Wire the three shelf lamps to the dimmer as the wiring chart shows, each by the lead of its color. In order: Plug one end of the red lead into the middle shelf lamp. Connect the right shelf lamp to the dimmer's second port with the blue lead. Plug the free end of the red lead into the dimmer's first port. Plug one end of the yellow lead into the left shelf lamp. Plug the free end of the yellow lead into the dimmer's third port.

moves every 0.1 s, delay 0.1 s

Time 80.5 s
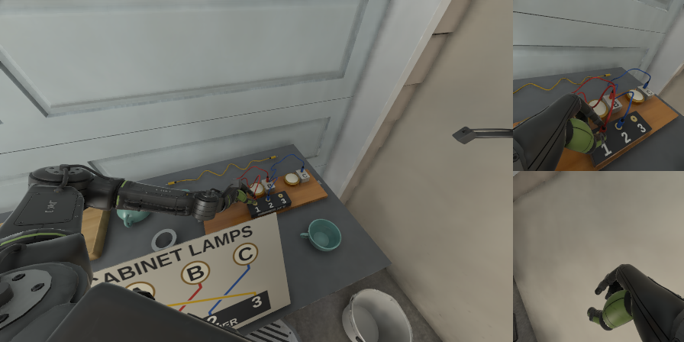C546 R654575314543581461571495570014t515526624i516567626m506543574r490540567l479539560e631539240 L498639349569572509518495402000t512465624i517443626m507456566r490458559l478459554e401575307 E517546

hold
L500500500497500501500
L500501502494500502500
L500501502494500502500
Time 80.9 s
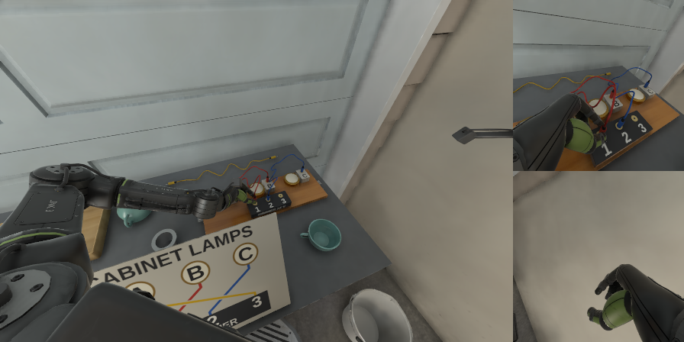C546 R654575314543581461571495570014t515526624i516567626m506543574r490540567l479539560e631539240 L498640350568573506518491402000t512465624i517443626m507456566r490458559l478459554e401574308 E517546

L500501501495500502500t502493498i500507497
L500500500497500501500
hold
hold
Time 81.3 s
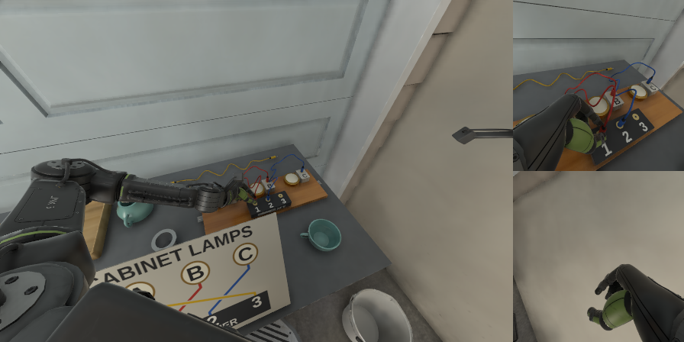C546 R654575314543581461571495570014t515526624i516567626m506543574r490540567l479539560e631539240 L499640350567574502518486403000t512465624i516443626m507456566r490458559l478459554e402573309 E517546

hold
hold
hold
hold
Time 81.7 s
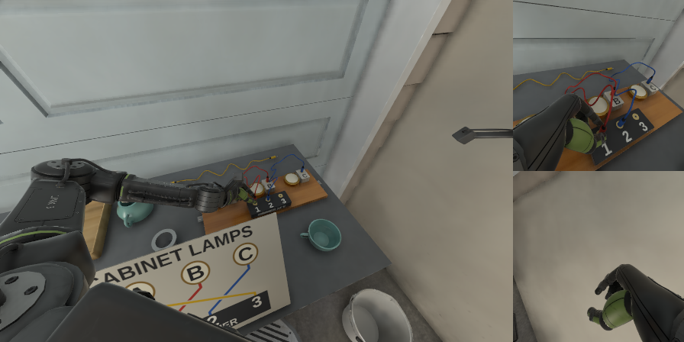C546 R654575314543581461571495570014t515526624i516567626m506543574r490540567l479539560e631539240 L499640350567574502518486403000t512465624i516443626m507456566r490458559l478459554e402573309 E517546

L499500500
L499501501
L499501500
L499501499
hold
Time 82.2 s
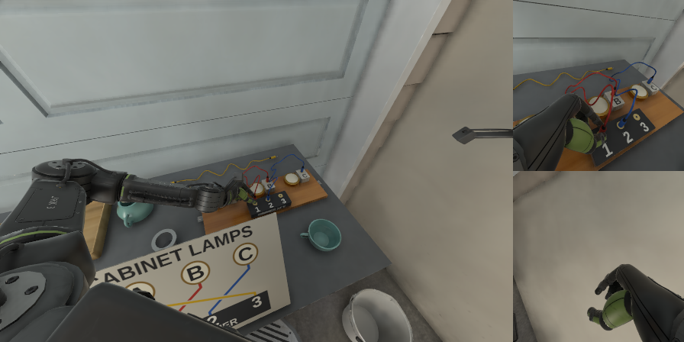C546 R654575314543581461571495570014t515526624i516567626m506543574r490540567l479539560e631539240 L498641350567574502518486403000t512465624i516443626m507456566r490458559l478459554e402573309 E517546

hold
hold
L499501499t501492498i501508498r500500499
L499504499t502491498m500500499l500500499
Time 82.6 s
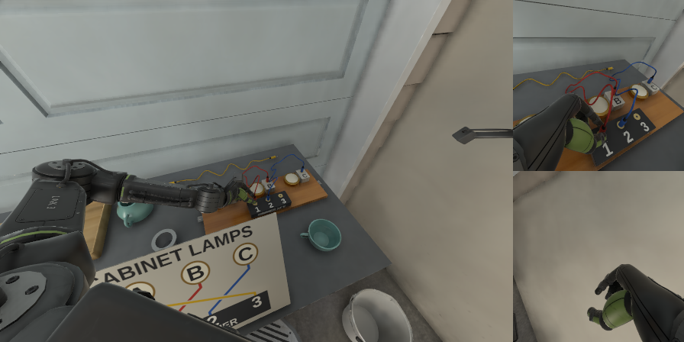C546 R654575314543581461571495570014t515526624i516567626m506543574r490540567l479539560e631539240 L498642350567574502518486403000t513465624i516443626m507456566r490458559l478459554e402573309 E517546

L500505499
L500506499i501509497m500499499r500499499
L500505499t501489496i502511496m500499498r499499498l500499499
L499503499t500491497i501509497
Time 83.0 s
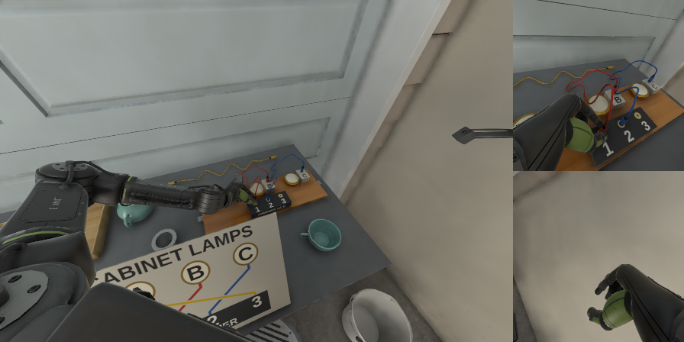C546 R654575314543581461571495570014t515526624i516567626m506543574r490540567l479539560e631539240 L499643351567574502518486403000t514465625i516444626m507455565r490458558l478459553e403574309 E517546

L499503499t500497499i500502499m500501500r500501500l501500500
Lt500501500i500498500m500501501r501501501l500501501
Lt500503500i500496500
Lt500504500i499494500
